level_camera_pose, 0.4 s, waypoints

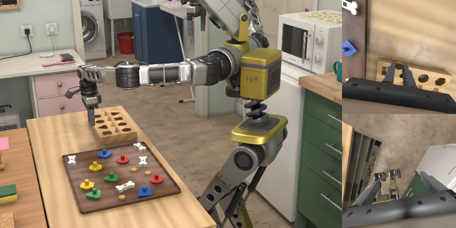R 111 454 2270, 0 100 0, 54 0 84, 110. L -344 716 1790, 0 100 0, -34 0 94, 20. Base. Camera 800, -1 36 93, 100 3 0
R528613817500600500554500584110 L414679698500600500466500594020 B500500500

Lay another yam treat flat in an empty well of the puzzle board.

L417681722500600500466500594016
